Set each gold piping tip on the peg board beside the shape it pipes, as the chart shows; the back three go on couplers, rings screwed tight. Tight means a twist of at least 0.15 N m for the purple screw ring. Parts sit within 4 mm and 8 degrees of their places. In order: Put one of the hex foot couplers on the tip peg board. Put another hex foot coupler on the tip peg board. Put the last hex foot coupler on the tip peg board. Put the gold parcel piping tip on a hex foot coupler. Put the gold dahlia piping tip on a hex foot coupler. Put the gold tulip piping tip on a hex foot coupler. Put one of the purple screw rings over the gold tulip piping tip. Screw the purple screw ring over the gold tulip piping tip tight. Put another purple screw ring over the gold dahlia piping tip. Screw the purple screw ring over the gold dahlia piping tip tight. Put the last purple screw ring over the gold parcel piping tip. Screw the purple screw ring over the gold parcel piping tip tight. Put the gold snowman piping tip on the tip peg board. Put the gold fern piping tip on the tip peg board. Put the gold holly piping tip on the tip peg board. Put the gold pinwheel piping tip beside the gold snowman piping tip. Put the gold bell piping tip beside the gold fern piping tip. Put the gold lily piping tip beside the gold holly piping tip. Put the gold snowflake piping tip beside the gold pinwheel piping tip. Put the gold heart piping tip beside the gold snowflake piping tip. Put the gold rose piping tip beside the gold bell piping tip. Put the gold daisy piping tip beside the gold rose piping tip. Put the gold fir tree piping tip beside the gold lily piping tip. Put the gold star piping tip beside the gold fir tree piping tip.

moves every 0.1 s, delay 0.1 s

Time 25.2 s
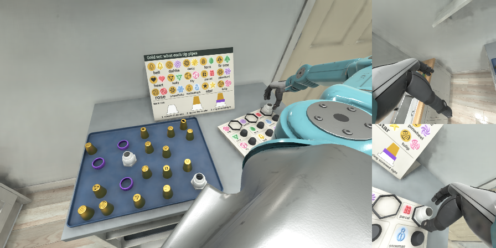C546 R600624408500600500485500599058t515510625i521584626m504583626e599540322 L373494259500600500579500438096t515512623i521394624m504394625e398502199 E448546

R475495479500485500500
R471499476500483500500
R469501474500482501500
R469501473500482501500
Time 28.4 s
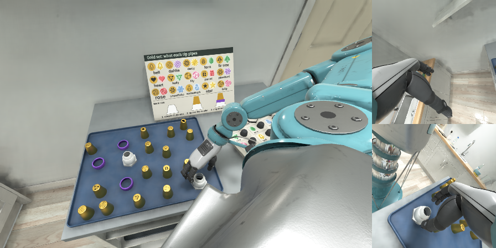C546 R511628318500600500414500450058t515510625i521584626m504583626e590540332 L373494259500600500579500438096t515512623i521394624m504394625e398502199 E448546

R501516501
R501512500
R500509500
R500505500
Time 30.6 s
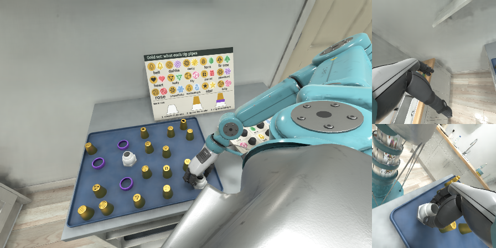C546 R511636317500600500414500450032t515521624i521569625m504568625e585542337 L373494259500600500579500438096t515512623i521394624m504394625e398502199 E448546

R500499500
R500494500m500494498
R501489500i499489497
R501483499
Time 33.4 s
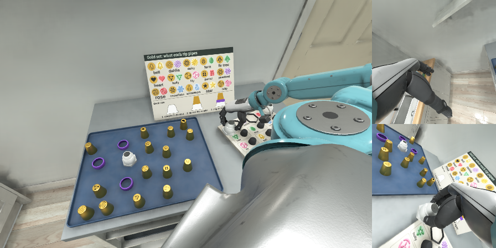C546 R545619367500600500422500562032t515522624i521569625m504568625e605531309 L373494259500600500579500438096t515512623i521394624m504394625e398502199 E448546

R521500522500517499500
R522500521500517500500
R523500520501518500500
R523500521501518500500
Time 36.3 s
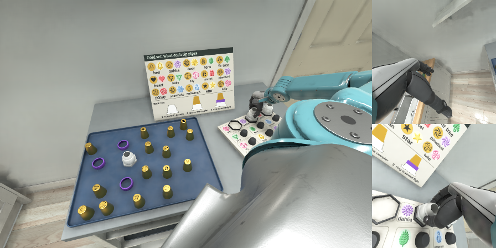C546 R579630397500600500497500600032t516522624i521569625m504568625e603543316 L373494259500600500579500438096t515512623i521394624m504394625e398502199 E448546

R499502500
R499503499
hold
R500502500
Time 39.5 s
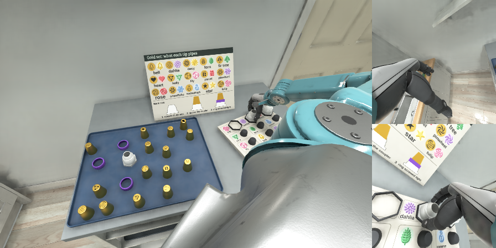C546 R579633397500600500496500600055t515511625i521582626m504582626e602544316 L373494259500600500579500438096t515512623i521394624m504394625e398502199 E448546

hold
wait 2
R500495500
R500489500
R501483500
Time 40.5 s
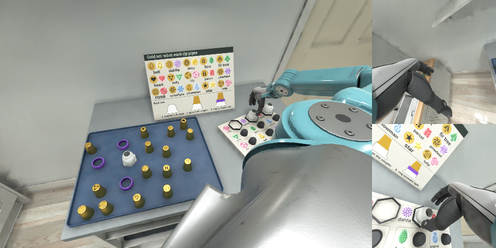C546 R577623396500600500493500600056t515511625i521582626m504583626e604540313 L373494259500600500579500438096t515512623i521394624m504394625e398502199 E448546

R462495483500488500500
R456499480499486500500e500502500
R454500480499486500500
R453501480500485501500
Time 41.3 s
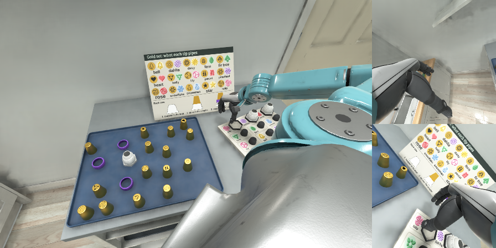C546 R540621380501600500455500589056t515511625i521582626m504583626e602540316 L373493259500600500579500438096t515512623i521394624m504394625e398502199 E448546

R453501480500485501500
R454500480500485501500
R454501480500485500500
R454501481500486500500
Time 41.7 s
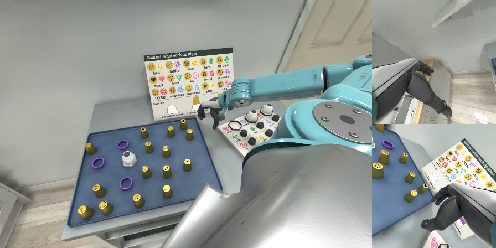C546 R520622372500600500436500577056t515511625i521582626m504583626e597543325 L373494259500600500579500438096t515512623i521394624m504394625e398502199 E448546

R454502481499486500500
R454503480499485500500
R454503480500485500500
R454502480500485501500
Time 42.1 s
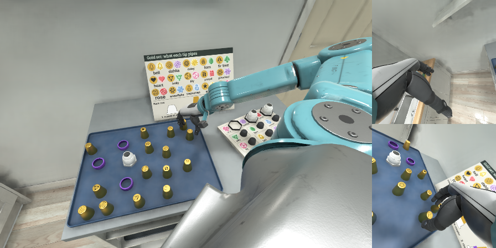C546 R500623364501600500421501561056t515511625i521582626m504583626e586543336 L373494259500600500579500438096t515512623i521394624m504394625e398502199 E448546

R454501480500485501500
R454501481500485500500
R453501481500485500500
R453501480500485500500e456499518
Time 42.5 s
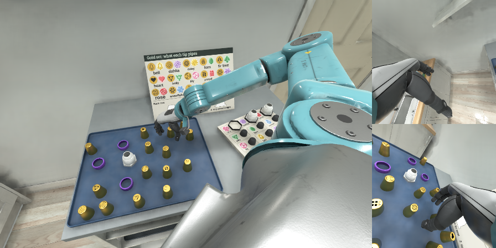C546 R480624355501600500409501542056t515511625i521582626m504583626e570543346 L373494259500600500579500438096t515512623i521394624m504394625e398502199 E448546

R453500480500486501500
R454500480500486501500
R456501480500486500500
R460502483500487500500e457497505
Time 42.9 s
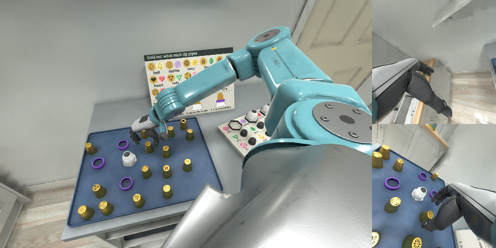C546 R458624345501600500402501519056t515511625i521582626m504583626e546543353 L373494259500600500579500438096t515512623i521394624m504394625e398502199 E448546

R466503486500489501500
R473506489500491501500
R480510491500493500500
R489516495500496500500
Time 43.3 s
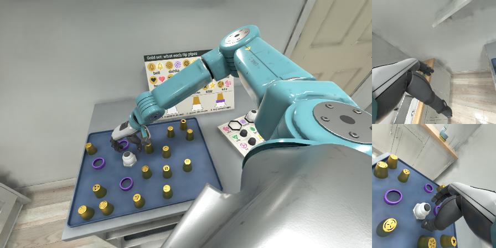C546 R447626341500600500400500507056t515511625i521582626m504583626e535543354 L373495259500600500579500438096t515512623i521394624m504394625e398503199 E448546

R496520498
R500518500
R500514500
R500511500
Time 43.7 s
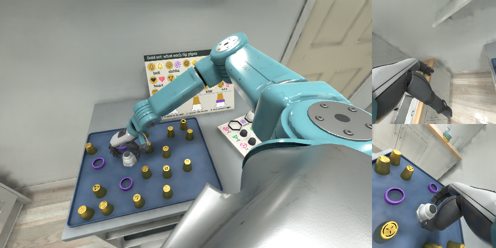C546 R445634340500600500400500504056t515511625i521582626m504583626e530547353 L373495259500600500579500438096t515512623i521394624m504394625e398503199 E448546

R499509500
R499505500
R500502500
hold
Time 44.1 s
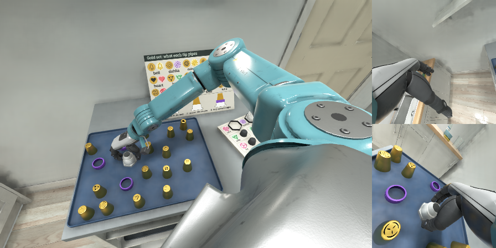C546 R445637340500600500400500505056t515511625i521582626m504583626e529550353 L373495259500600500579500438096t515512623i521394624m504394625e398503199 E448546

hold
hold
R498500502
R496499503
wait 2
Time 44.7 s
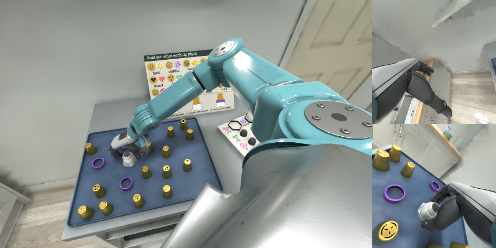C546 R444637341500600500400500504056t515511625i521582626m504583626e528550353 L373495259500600500579500438096t515512623i521394624m504394625e398503199 E448546

hold
Rt500504500i500498500m500497500
Rt500506500i500495500m500495500
Rt500506500m500495500
Rt500505500i500495500m500494500
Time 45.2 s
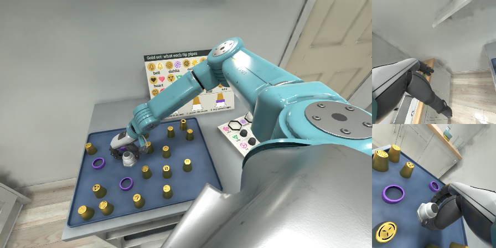C546 R444637341500600500400500504049t515515625i521579626m504579626e528550353 L373495259500600500579500438096t515512623i521394624m504394625e398503199 E448546

Rt500504500i500495500m500494500
Rt500504500i500495500m500494500
Rt500504500i500494500m500494500
Rt500505500i500494500m500494500
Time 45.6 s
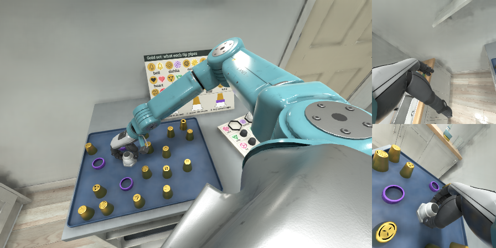C546 R444637341500600500400500505037t515520625i521572626m504571626e528550353 L373495259500600500579500438096t515512623i521394624m504394625e398503199 E448546

Rt500505500i500494500m500494500
Rt500501500i500498500m500499500
Rt501507499i500496499m500498499
Rt501514497i500492498m500497498
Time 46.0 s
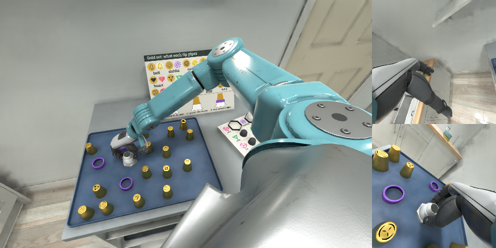C546 R444636341500600500400500505034t515520625i521570626m504569626e528550353 L373495259500600500579500438096t515512623i521394624m504394625e398503199 E448546

Rt501518496i500489497m500495498
hold
Rt501518496i499488497m501494498
hold
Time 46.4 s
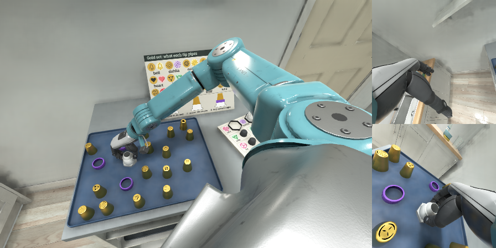C546 R444637341500600500400500505032t515522625i522570626m504568625e528550353 L373495259500600500579500438096t515512623i521394624m504394625e398503199 E448546

hold
R500495500
R500489500e500490502
R500482500
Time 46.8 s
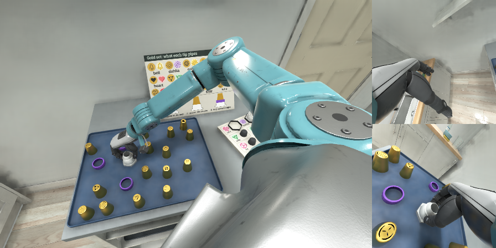C546 R444634341500600500400500505032t515522625i521570626m504568625e528547353 L373494259500600500579500438096t515512623i521394624m504394625e398502199 E448546

R499476501
R499473500
R501474499
R508477502500502500500
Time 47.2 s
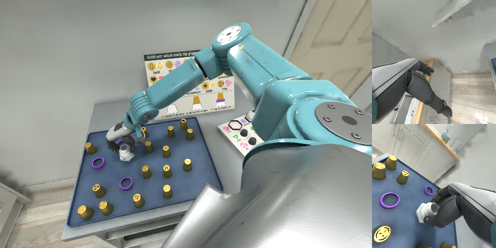C546 R444624341500600500400500505032t515522625i521570626m504568625e530542354 L373494259500600500579500438096t515512623i521394624m504394625e398502199 E448546

R517481506500504500500
R528487511499507500500
R537492515500509500500e540497498
R543497517500511499500
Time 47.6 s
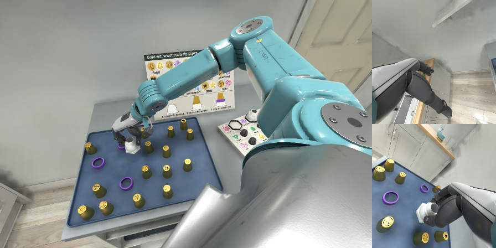C546 R455617345500600500401500514032t515522625i521570626m504568625e544538354 L373494259500600500579500438096t515512623i521394624m504394625e398502199 E448546

R545499518500512500500
R546501519500512500500
R546501520500511499500
R546502519499511499500
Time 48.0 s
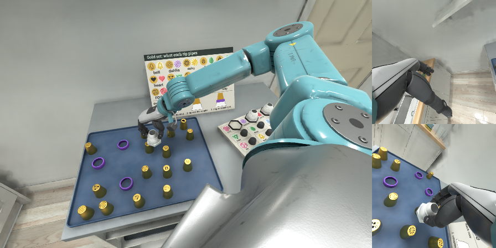C546 R474617353500600500405500531032t515522625i521570626m504568625e565540349 L373494259500600500579500438096t515512623i521394624m504394625e398502199 E448546

R547502517500512500500
R548501517500512500500
R548499518500512499500
R547499520500512499500
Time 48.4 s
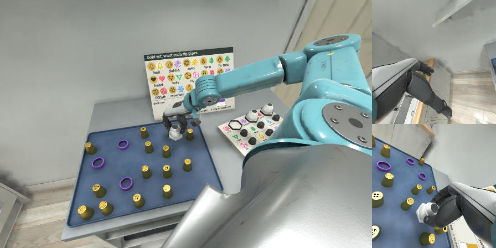C546 R492617359500600500411500545032t515522625i521570626m504568625e579543341 L373494259500600500579500438096t515512623i521394624m504394625e398502199 E448546

R546500520500512500500
R546501519500512500500
R547501517500512499500
R547501518500512499500
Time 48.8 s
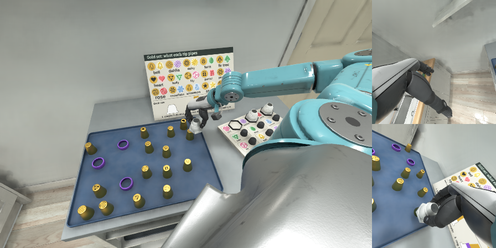C546 R515617368500600500422500562032t515522625i521570626m504568625e596543325 L373494259500600500579500438096t515512623i521394624m504394625e398502199 E448546

R546501518500511500500e519500474
R546501518500511500500
R545500518500512500500
R545500518500512499500
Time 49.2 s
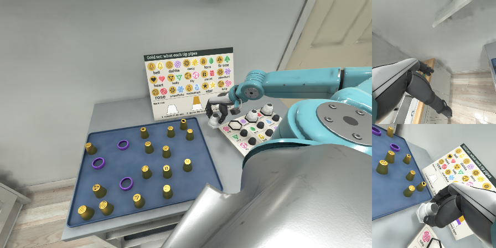C546 R534618376500600500433500575032t515522625i521570626m504568625e603543315 L373494259500600500579500438096t515512623i521394624m504394625e398502199 E448546

R544500518500512499500e508499485
R539502516500510500500
R533504512501508500500t503518496m500494499
R526507509501507499500
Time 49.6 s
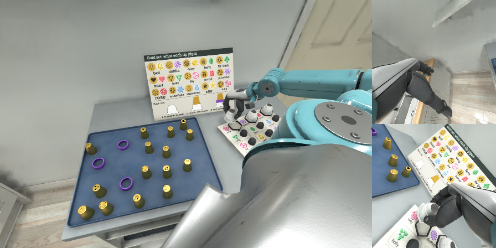C546 R551619383500600500445500584032t515522625i521570626m504568625e605542310 L373495259500600500579500438096t515512623i521394624m504394625e398503199 E448546

R520510508500506500500
R512516505
R505519502e497507505
R501516501
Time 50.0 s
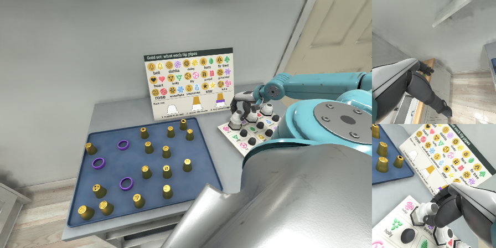C546 R557625385500600500450500586031t517522625i521570626m504567626e605543311 L373494259500600500579500438096t515512623i521394624m504394625e398502199 E448546

R500511501t500518496i500488497m500495498
R500507500
R500507499
R499506500
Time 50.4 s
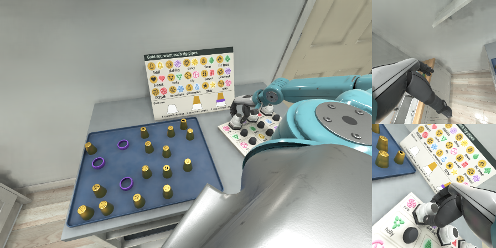C546 R557628385500600500450500586031t516522625i521569626m504567626e604544312 L373494259500600500579500438096t515512623i521394624m504394625e398502199 E448546

R499506500
hold
hold
hold
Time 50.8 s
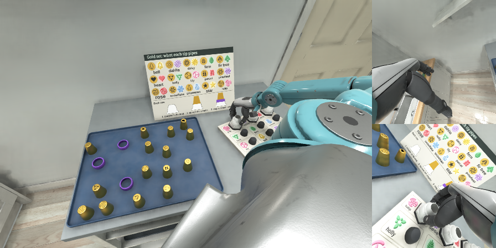C546 R557630385500600500450500586031t516522625i522569626m504568626e604544313 L373494259500600500579500438096t515512623i521394624m504394625e398502199 E448546

R501500501500499500500
R501500502
R501500502500499500500
hold
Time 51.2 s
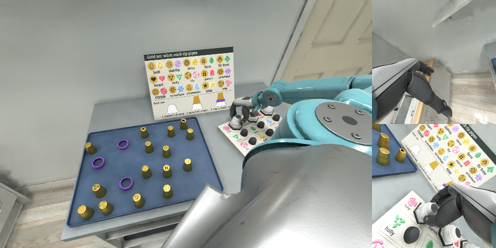C546 R557630385500600500449500586031t516522625i522569626m504568626e604544313 L373494259500600500579500438096t515512623i521394624m504394625e398502199 E448546

R500501500
R500502499
R500502500
R500502500
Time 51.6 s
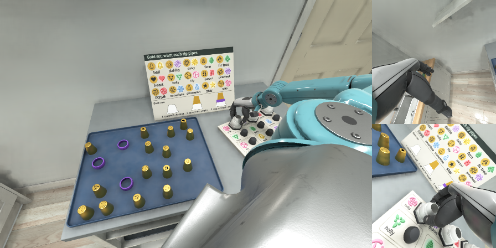C546 R557630385500600500448500586031t516522625i522569626m504568626e604544314 L373494259500600500579500438096t515512623i521394624m504394625e398502199 E448546

R500502500
R500502500
hold
R500501500
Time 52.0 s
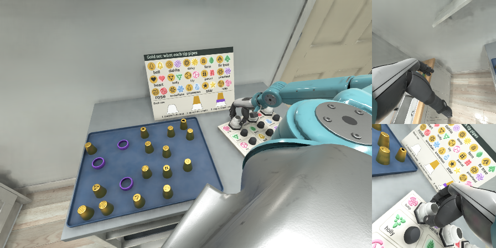C546 R557631385500600500448500586031t516522625i522569626m504568625e603544314 L373494259500600500579500438096t515512623i521394624m504394625e398502199 E448546

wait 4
R500501500
R500502500
R500502500
hold
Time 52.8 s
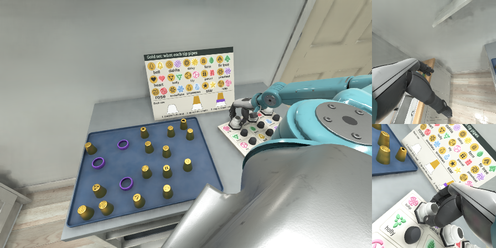C546 R557632385500600500448500586031t516522625i522569626m504568625e603544314 L373494259500600500579500438096t515512623i521394624m504394625e398502199 E448546

hold
Rt500513497i499491498m500496499
Rt500505499i500497499m500499499
Rt500499500i500501500m500501500
Rt500499500i500501500m500501500
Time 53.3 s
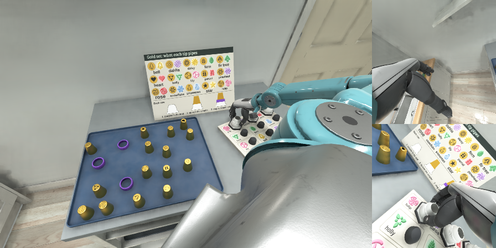C546 R557632385500600500448500586032t516522625i521570626m504568626e603544315 L373494259500600500579500438096t515512623i521394624m504394625e398502199 E448546

Rt500498500i500502500m500502500
Rt500498500i500502500m500503500
Rt500495500i500506500m500507500
Rt500492500i500509500m500510500
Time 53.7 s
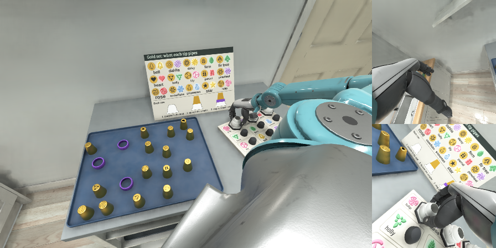C546 R557632385500600500448500586038t515519625i522573626m504571626e603544315 L373494259500600500579500438096t515512623i521394624m504394625e398502199 E448546

Rt500495500i500507500
hold
hold
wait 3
R500495500
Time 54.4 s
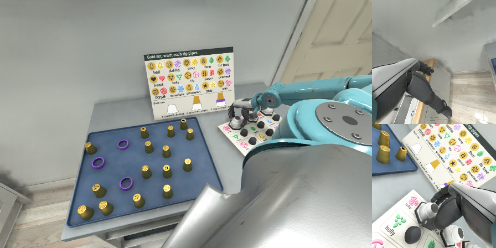C546 R557632385500600500448500586052t515513625i522580626m504580626e603544315 L373494259500600500579500438096t515512623i521394624m504394625e398502199 E448546

R501490500
R501484500
R499480500500499500500
R494481497500496500500
